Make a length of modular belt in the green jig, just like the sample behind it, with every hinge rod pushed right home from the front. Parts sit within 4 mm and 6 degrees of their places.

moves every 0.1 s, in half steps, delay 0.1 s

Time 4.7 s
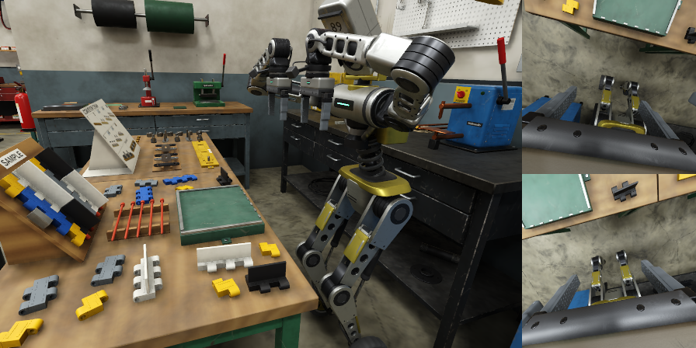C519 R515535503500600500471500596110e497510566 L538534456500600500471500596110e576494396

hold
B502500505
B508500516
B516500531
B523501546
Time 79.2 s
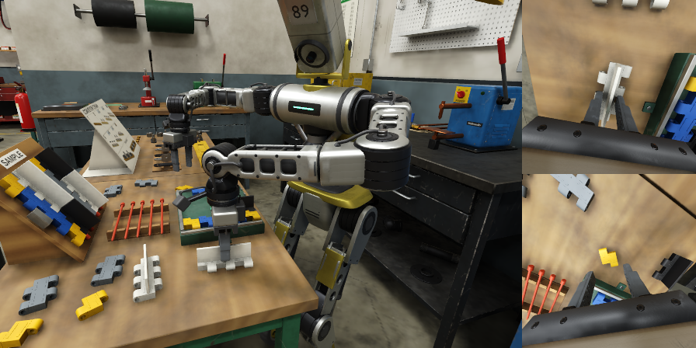C519 R434579488500600500549500587051e446523560 L482595386500600500478500597024e550532364

L498504499
L500502500
hold
hold
L500500500500500500476
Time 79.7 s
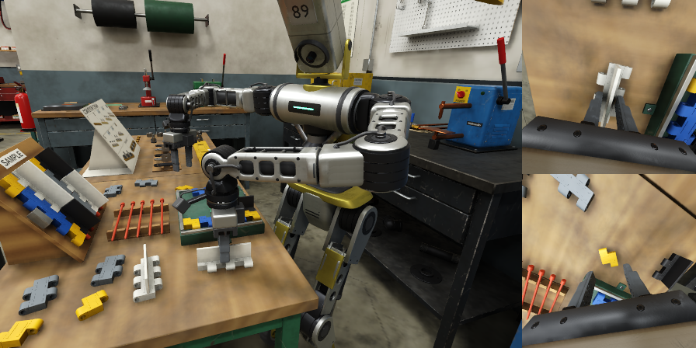C519 R434579488500600500549500587051e446523560 L481595386500600500478500598024e550532364

hold
hold
hold
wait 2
L500490500
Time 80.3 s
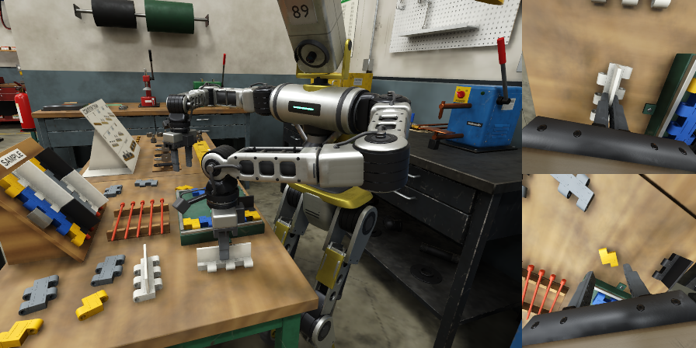C519 R434579488500600500549500587051e446523560 L481595386500600500478500598004e550532364

L500476500
L500460500
L499446502e502468496
L496430505
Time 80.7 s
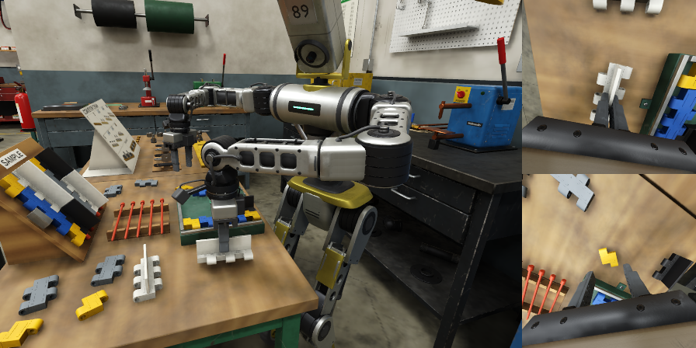C519 R434579488500600500549500587051e446523560 L481589386500600500478500598004e550530364

L490426513500498500500
L476446538500494500500
L462472560500492500500
L457490571500492500500
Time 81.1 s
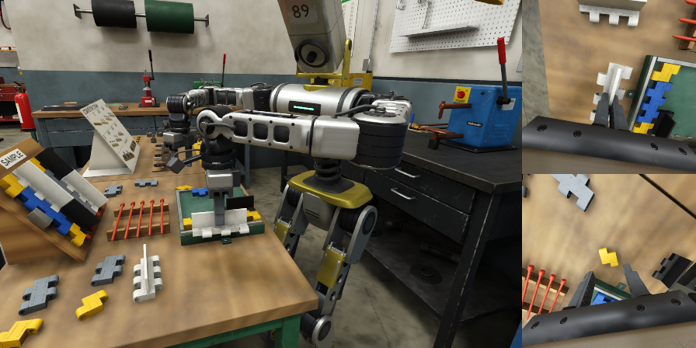C519 R434579488500600500549500587051e446523560 L478576392500600500475500597004e546523365

Re500502500 L456496572500492500500e441492537
L460500574500494500500
L464502576500496500500
L467504577
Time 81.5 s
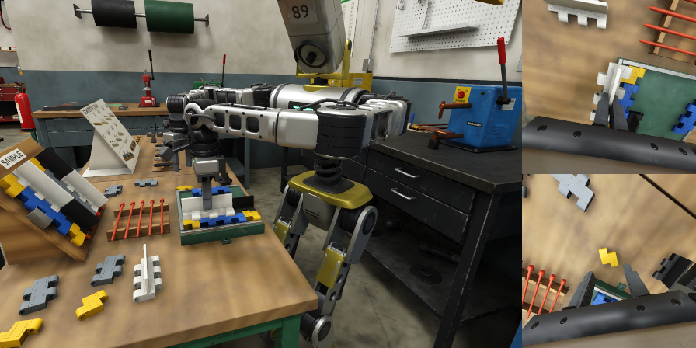C519 R434579488500600500549500587051e446523560 L468575408501600500470500595004e533521374

L470504576
L477508566
L483514552
L491518529
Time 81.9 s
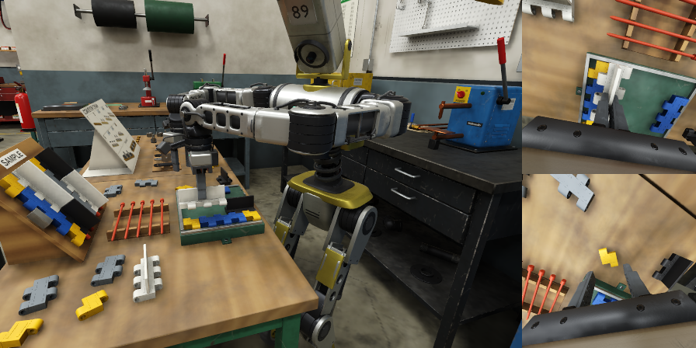C519 R434579489500600500549500587051e446523560 L463577424501600500469500595004e523523383

L498520510e496504505
L501520503
L502518501
L504512500
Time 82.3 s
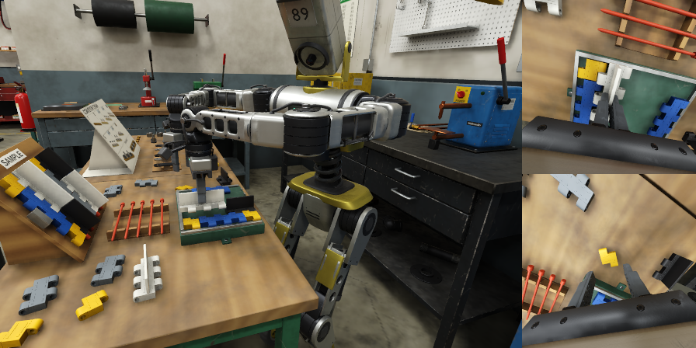C519 R434579488500600500549500587051e446525560 L462581427500600500469500595004e521524386

L503510497
L501508498
L500506500
L500502500
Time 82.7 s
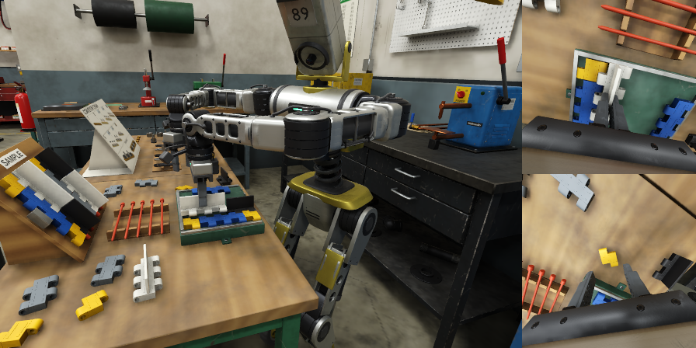C519 R434579488500600500549500587051e446524560 L462583426500600500469500595004e522526385

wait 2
L500500500
L502502501
L504502502
L504500500
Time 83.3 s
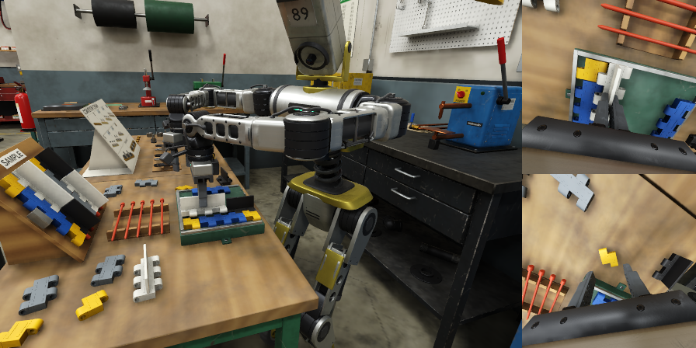C519 R434579488500600500549500587051e446524560 L463584426500600500469500595004e522526385

hold
L502500501
L502500501
hold
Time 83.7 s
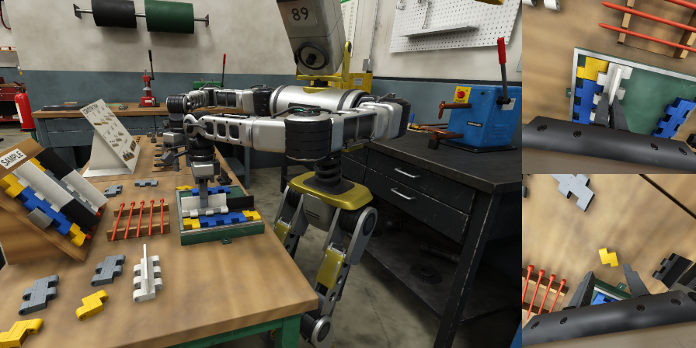C519 R434579488500600500549500587051e446524560 L463584426500600500470500595004e522526385

hold
L500500500
L500502500
hold
L500504500
L500506500
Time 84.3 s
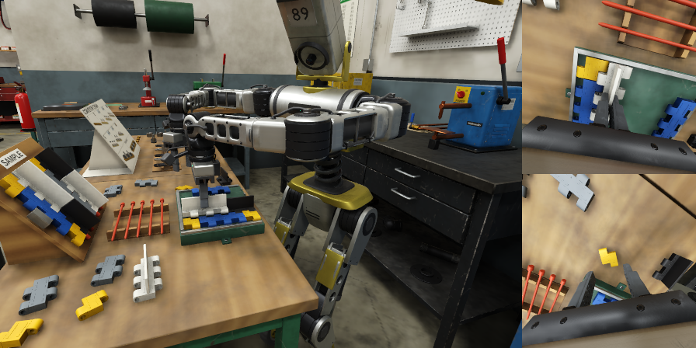C519 R434579488500600500549500587051e446524560 L463584426500600500469500595004e522526385

L500508500
L502508501
L500506500
L500506500
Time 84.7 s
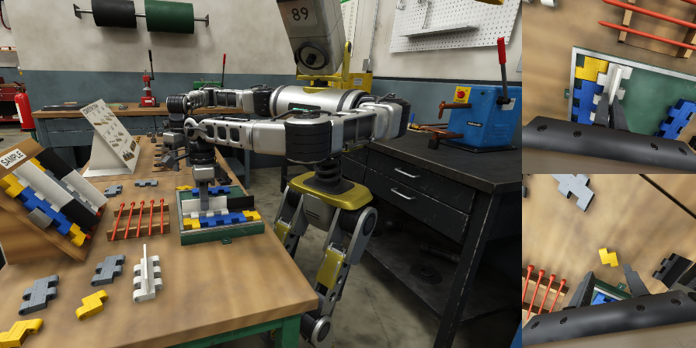C519 R434579488500600500549500587051e446524560 L464586426500600500470500595004e522527385

L500508500
L500508500
L500504500
hold
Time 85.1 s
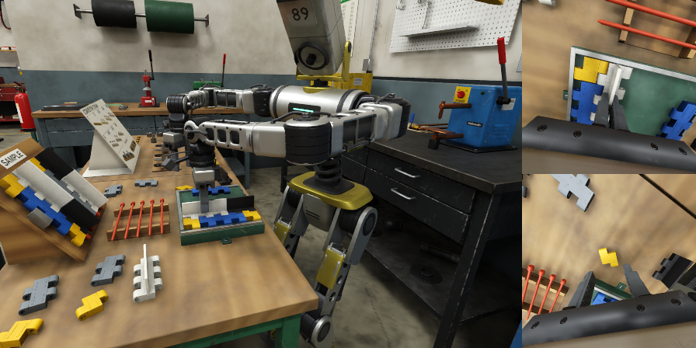C519 R434579488500600500549500587051e446524560 L463588426500600500469500595004e522528385

hold
L500500500500500500515
L500500500500500500514
hold
hold
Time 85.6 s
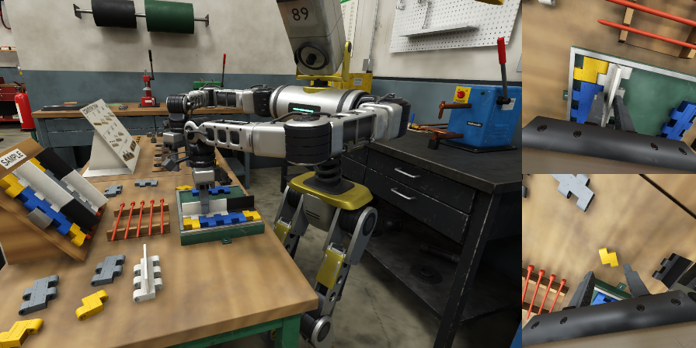C519 R434579488500600500549500587051e446524560 L463588426500600500470500595018e522528385

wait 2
R500504500 L502488501
R500508500 L501474503
R500514500 L499460502
R500518500 L501448498
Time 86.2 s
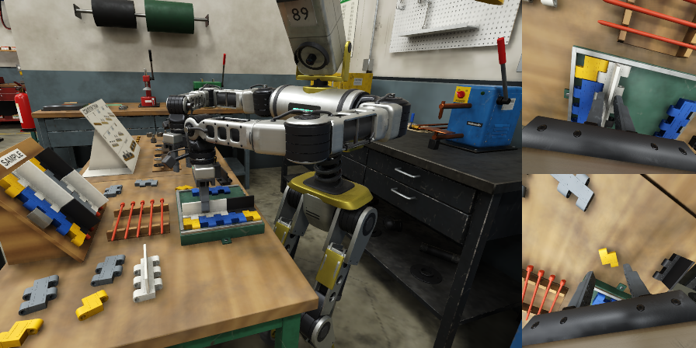C519 R434580488500600500549500587051e446525560 L464584427500600500470500595018e522526385

R498522499 L512438483
R496526498 L528440467e527464470
R498528499 L543460449
R500528500 L550482437500500500533
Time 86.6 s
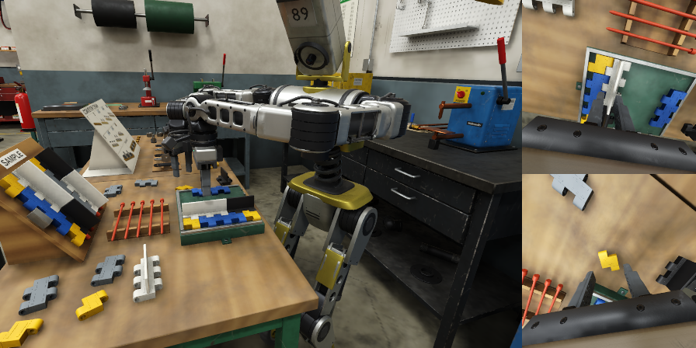C519 R433586488500600500549500587051e446526559 L468571422500600500470500595018e528519378

R501524498 L553496432
R501518498 L553500432
R500512500 L553502432e565498457
R500508500 L555502433
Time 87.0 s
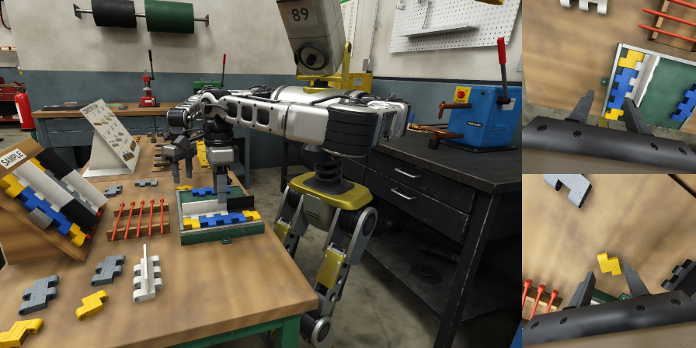C519 R433590488500600500549500587051e446526559 L478570408500600500469500595051e539520370

R502510501 L555500433
R502514501 L552500434
R502514501 L544500441
R502510501 L535500452
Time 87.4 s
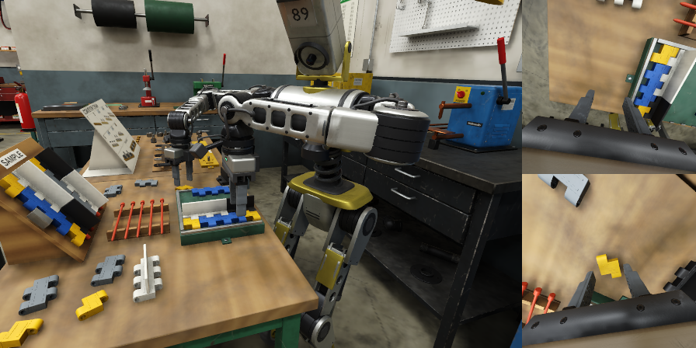C519 R433593488500600500549500587051e446527559 L491570392500600500470500595051e558520361

R500506500 L525502465
R500504500 L515502476
L508502488
L502500496
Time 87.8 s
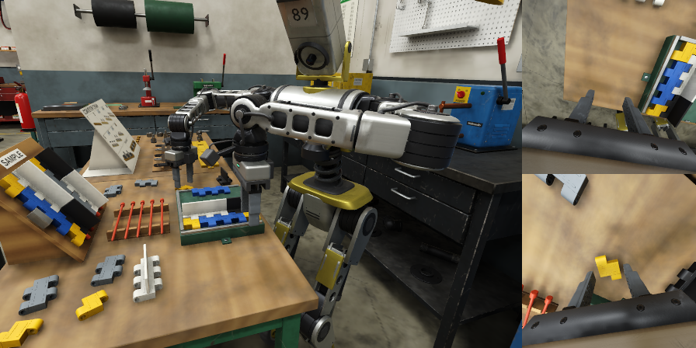C519 R434594488500600500549500587051e446527559 L496570385500600500470500595051e563521359

hold
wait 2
R500502500
R500506500
R500510500
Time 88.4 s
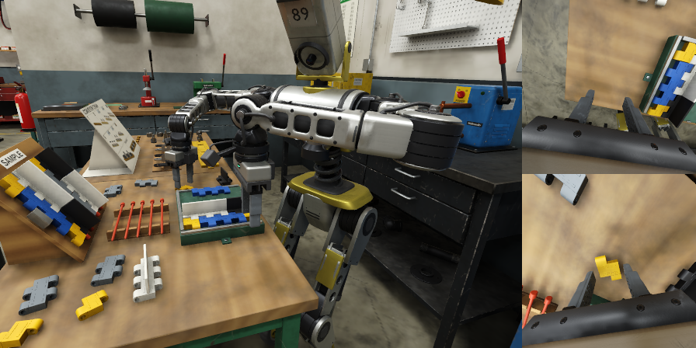C519 R434595488500600500549500587051e446527559 L496570385500600500470500595051e563521359

R500512500
R500512500500498500500
R500510500
R500508500
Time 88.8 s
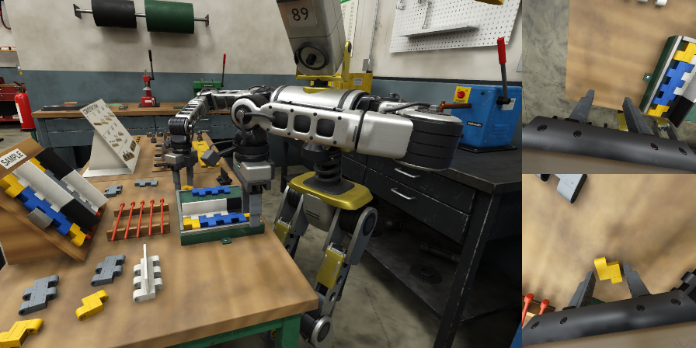C519 R434597488500600500549500587051e445528558 L496570385500600500470500595051e563521359

R498506499
hold
hold
hold
R502500501500500500460
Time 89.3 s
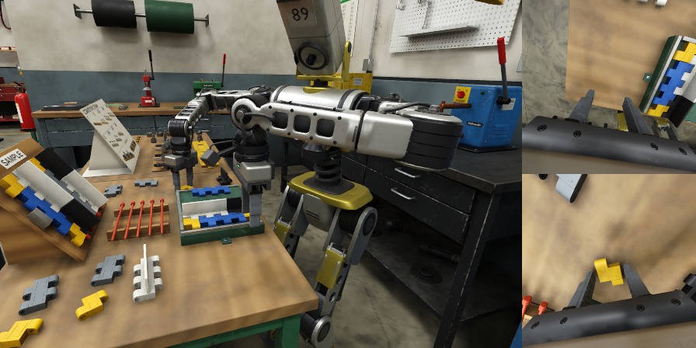C519 R433598488500600500549500587051e445528558 L496570385500600500470500595051e563521359

R500500500500500500460
R500500500500500500462
hold
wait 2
R500488500
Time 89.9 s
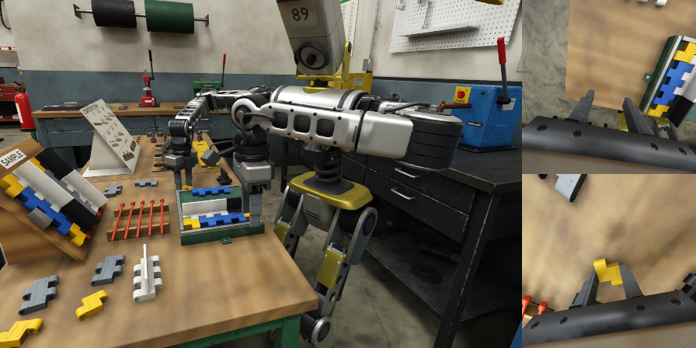C519 R433598488500600500549500587038e445528558 L496570385500600500470500595051e563521359

R500474500
R500458500
R503446499
R513434491500504500500
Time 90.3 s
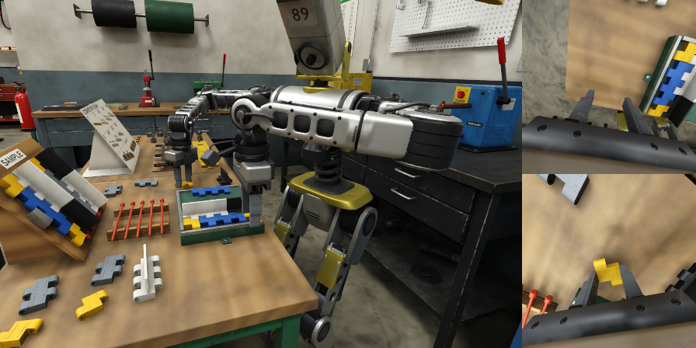C519 R434591488500600500549500587038e446526559 L496570385500600500470500595051e563521359

R527432479500510500500
R547454464500518500500e480492471
R563482452501524498500
R570496448501528498500
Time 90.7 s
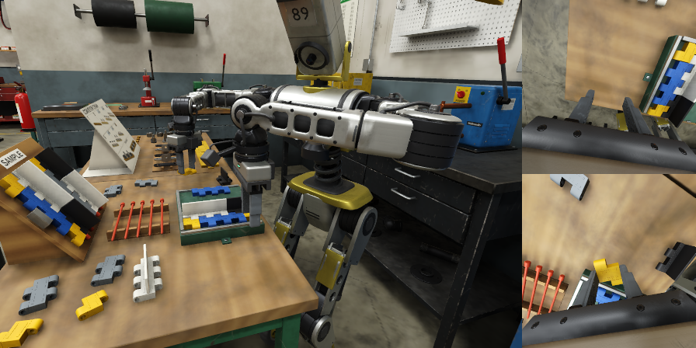C519 R441579482500600499557501582038e442525553 L496570385500600500470500595051e563520359

R571500449500528500500
R573500445500528500500e465504427
R573500441498528499500
R570500442498528499500
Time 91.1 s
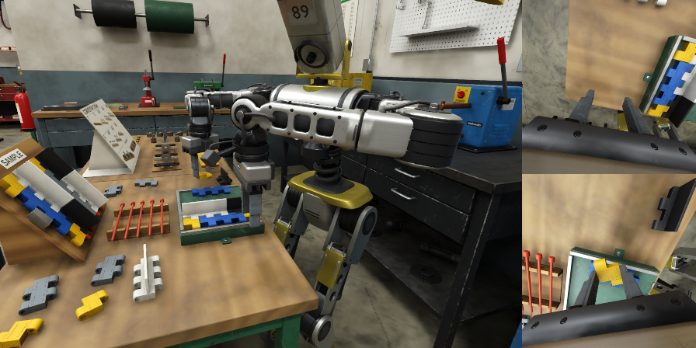C519 R457579470500600500573500568038e434527536 L496570385500600500470500595051e563520359

R569502444500528500500
R569498445500528500500e484504399
R570496448498530499500
R570496448498530499500
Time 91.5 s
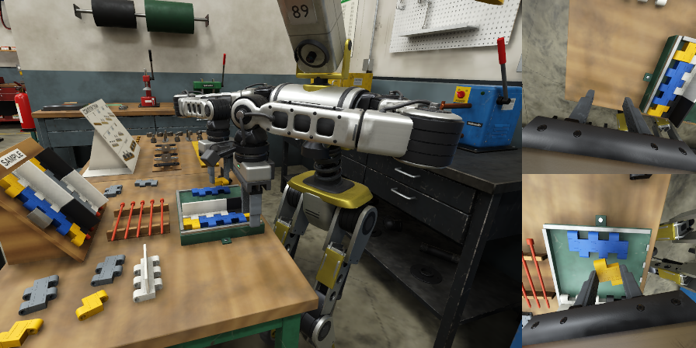C519 R473579458499600500586501551038e431529513 L496570385500600500470500595051e563520359

R568498447499526497500
R560506455501522498500
R546514466500518500500
R525520483
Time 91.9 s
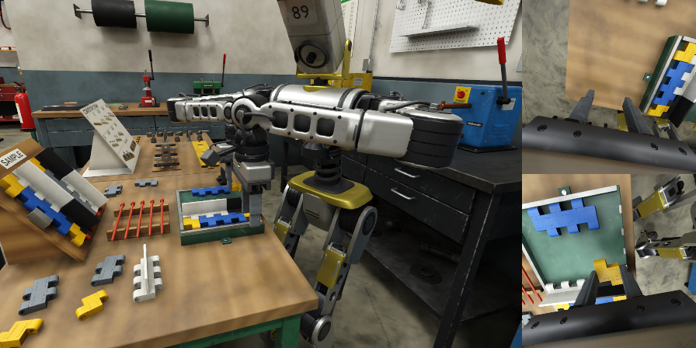C519 R487580447500600500594500534038e434531494 L496570384500600500470500595051e563520359

R507522494498504499500
R501520498
R500518500
R500512500
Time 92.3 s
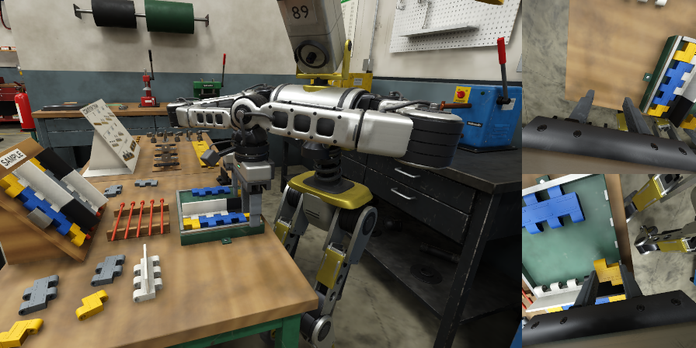C519 R489584446500600499595500530038e435534493 L496570385500600500470500595051e563520359

R501508498
R501508498
R502506501
hold
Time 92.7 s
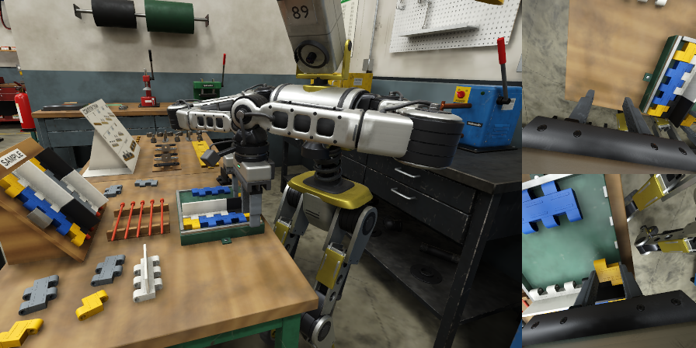C519 R489586445500600499595500530038e435535493 L496570385500600500470500595051e563520359

R500500500
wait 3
R498502499
R499502497
R499504497
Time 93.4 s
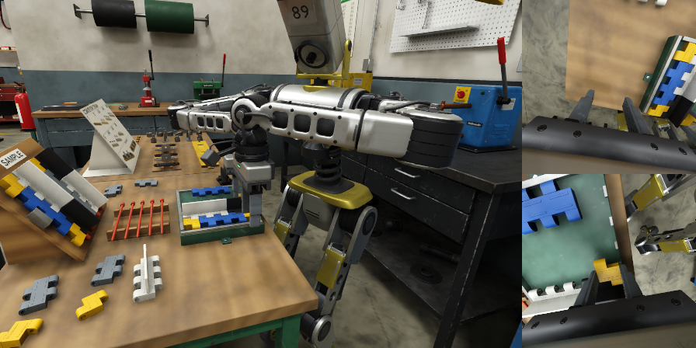C519 R489587445500600499595500531038e435535493 L496570385500600500470500595051e563520359

R498508499
R497510501
R500500500
hold
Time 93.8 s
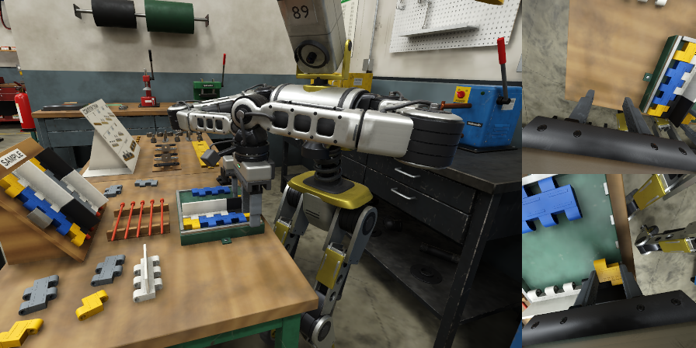C519 R489587445500600499595500531038e435535494 L496570385500600500470500595051e563520359

hold
hold
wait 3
R499500502
hold
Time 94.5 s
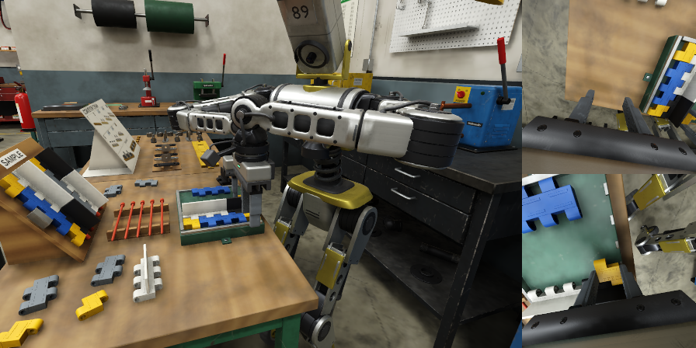C519 R489587445500600499595500531038e435535493 L496570385500600500470500595051e563520359

hold
R500502500
R500504500
R502508501
R500500500
hold
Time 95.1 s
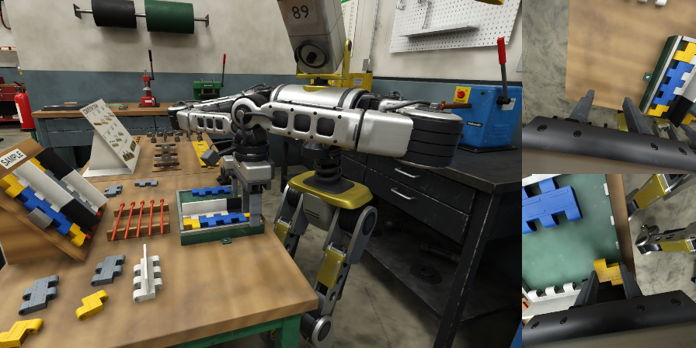C519 R489587445500600499595500531038e435535494 L496570385500600500470500595051e563520359

hold
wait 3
R502500501
R504498502
hold
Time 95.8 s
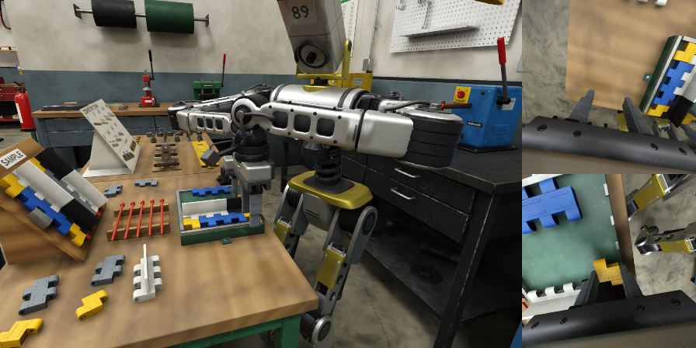C519 R489587445500600499595500531038e435535493 L496570385500600500470500595051e563520359

R500502500
R500504500
R500506500
R499506497
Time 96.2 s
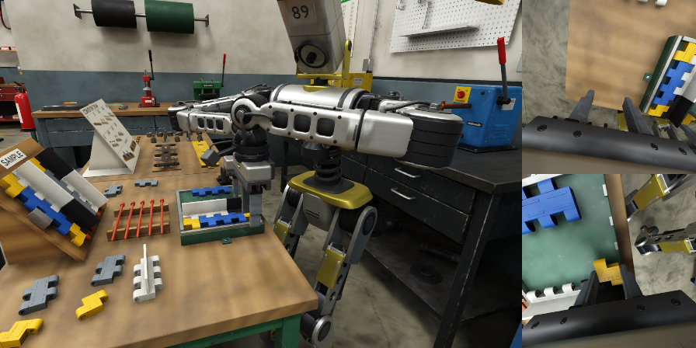C519 R489588445500600499595500531038e435535493 L496570385500600500470500595051e563520359

R499504497
R499504497
R500500500
hold
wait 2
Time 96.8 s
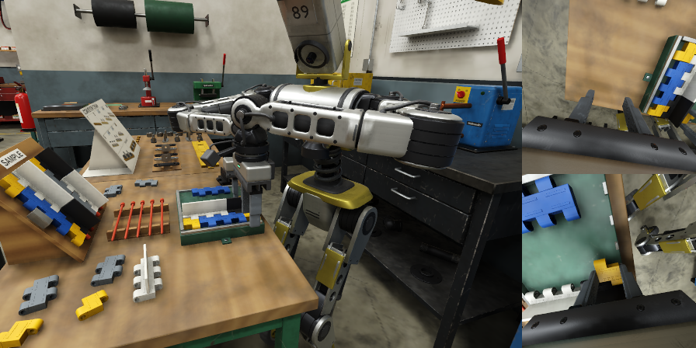C519 R489589445500600499595500531038e435536493 L496570385500600500470500595051e563520359

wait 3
R500502500
hold
R500506500
R498508499
R500500500
hold
hold
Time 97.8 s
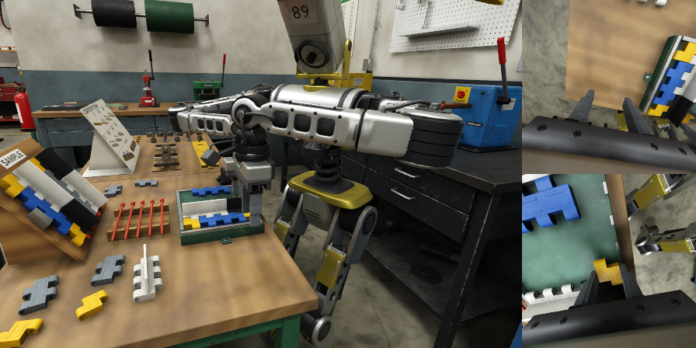C519 R489589445500600499595500531038e435536493 L496570385500600500470500595051e563520359

hold
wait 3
R499500502
hold
R499502502
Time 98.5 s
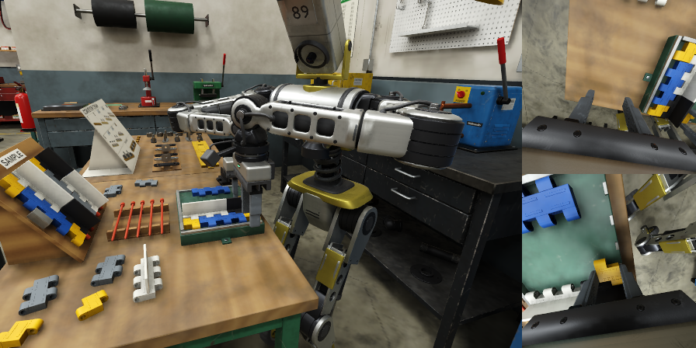C519 R489589445500600499595500531038e435536493 L496570385500600500470500595051e563520359

R499506502
R500508500
R501506498
R501506498
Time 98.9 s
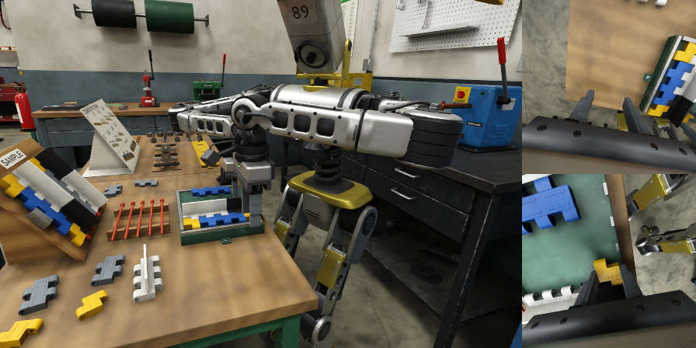C519 R489590445500600499595500531038e435536494 L496570385500600500470500595051e563520359

R501508498
hold
hold
hold
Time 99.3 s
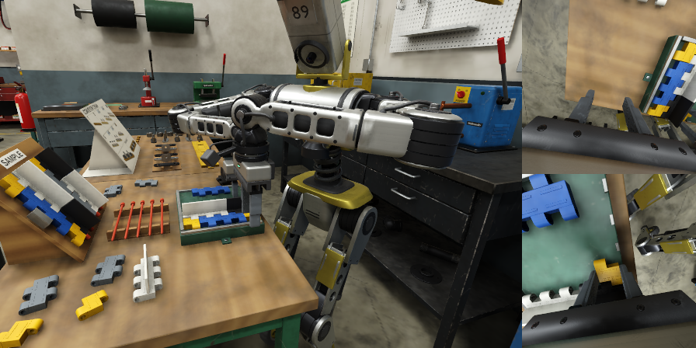C519 R489591445500600499595500531038e435537493 L496570385500600500470500595051e563520359

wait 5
R500500500500500500514
R500500500500500500508
hold
hold
hold
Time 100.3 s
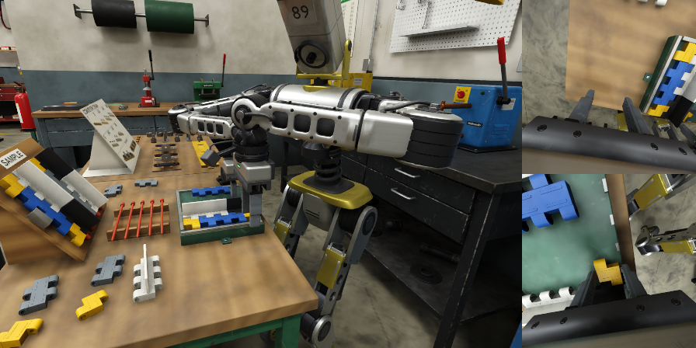C519 R489591445500600499595500531046e435537493 L496570385500600500470500595051e563520359

hold
R500490500
R500476500
R497460503
R487450509
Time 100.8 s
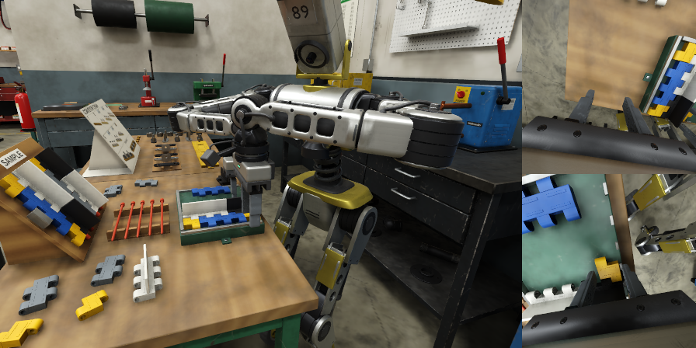C519 R489586445500600499595500531046e435534493 L496570385500600500470500595051e563520359

R462460527500502500500
R437478542
R425488549500502500500
R423492549500504500483
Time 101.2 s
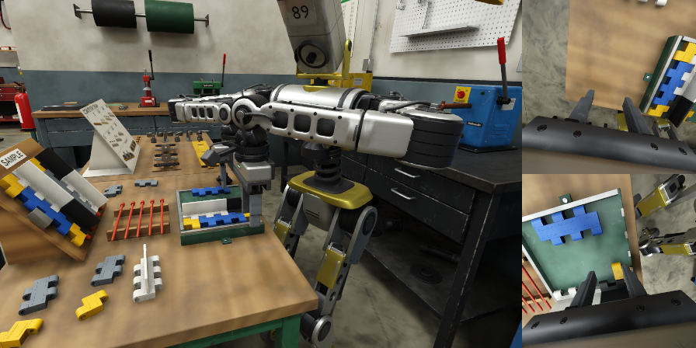C519 R479580452500600499596500530046e432531504 L496570385500600500470500595051e563520359

R426496548
R428500547502502501500
R428498548502504501500
R424496551
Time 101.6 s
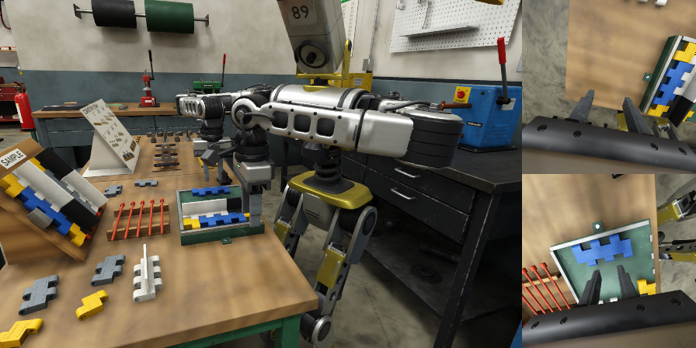C519 R462579463500600499596500527029e432529526 L496570385500600500470500595051e563520359

R423500553500502500500
R425502554500504500500
R429500551
R429498551502502501500
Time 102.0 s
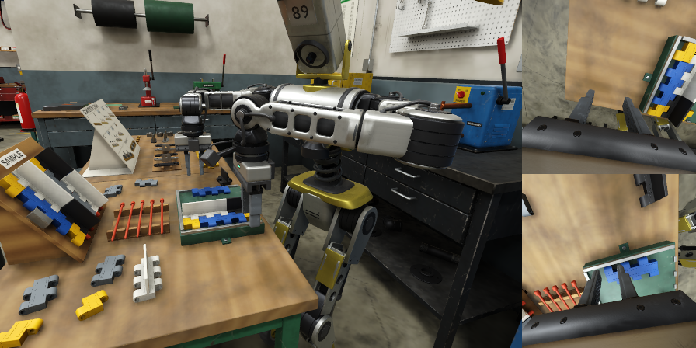C519 R444579476500600499597500525029e439526549 L496570385500600500470500595051e563520359

R427502550502504501500
R424504551
R422500550499502502500
R423498549499504502500
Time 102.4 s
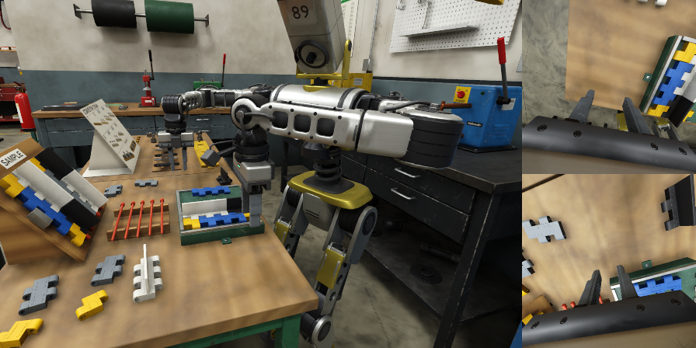C519 R429579486500600499597500523029e444525556 L496570385500600500470500595051e563520359

R426500552
R428500553502502501500
R424500551502504501500
R421502548
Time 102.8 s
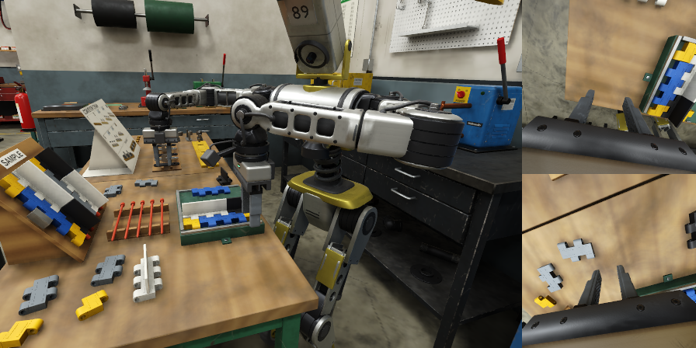C519 R413579498500600500598500521029e447524561 L496570385500600500470500595051e563520359

R427516546500502500500
R439530538500502500500
R461542522
R483548508
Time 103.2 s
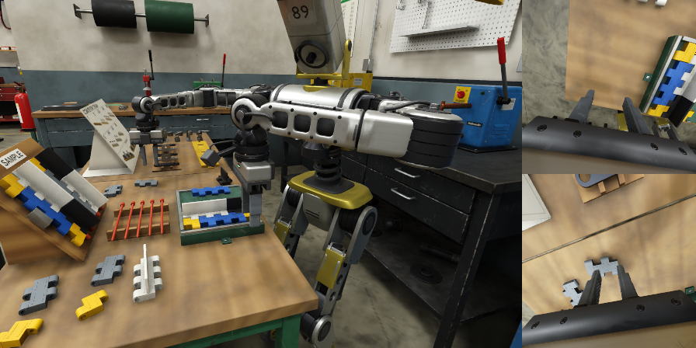C519 R397585507501600499598499519029e446525559 L496570385500600500470500595051e563520359

R497540503
R501530503499502502500
R500522500
R498518499
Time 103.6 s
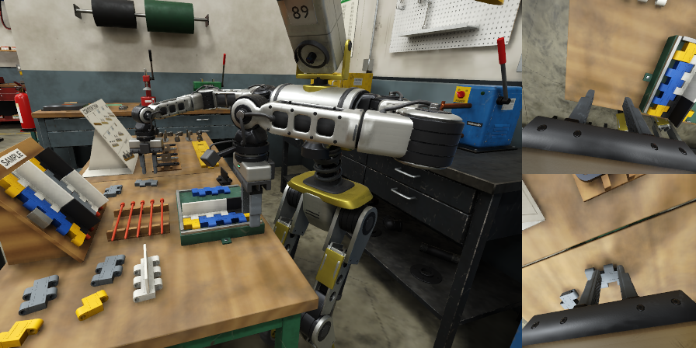C519 R397592508500600499598500518029e446526559 L496570385500600500470500595051e563520359

R498514499
R500510500
R500506500
R498504499
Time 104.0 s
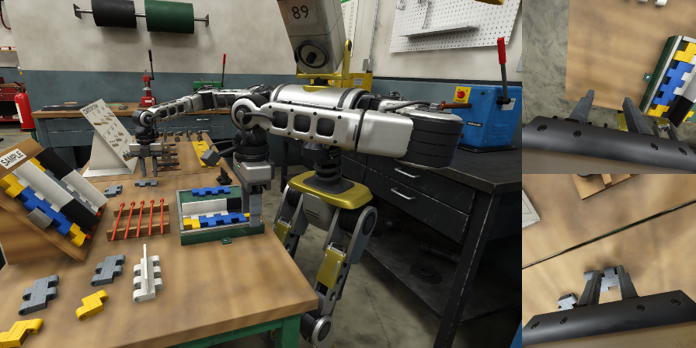C519 R396594508500600499598500518029e446527559 L496570385500600500470500595051e563520359

R500504500
R500502500
hold
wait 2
R500502500
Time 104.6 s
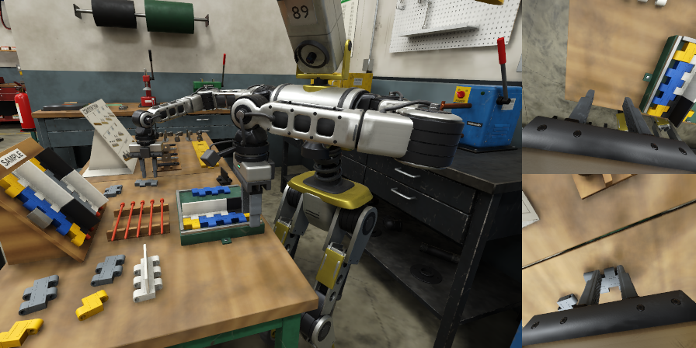C519 R396595508500600499598500518029e446527559 L496570385500600500470500595051e563520359

R499506502
R499510502
R500510500
R500510500
